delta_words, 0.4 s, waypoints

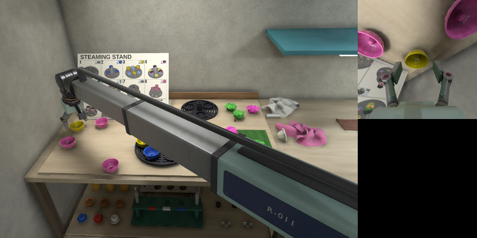R -460 603 919, -19 96 22, -76 0 -66, 73. Base. Camera 1456, -1 55 84, 100 3 0

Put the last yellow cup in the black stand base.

R right 1 down 14 near 1 B500500500
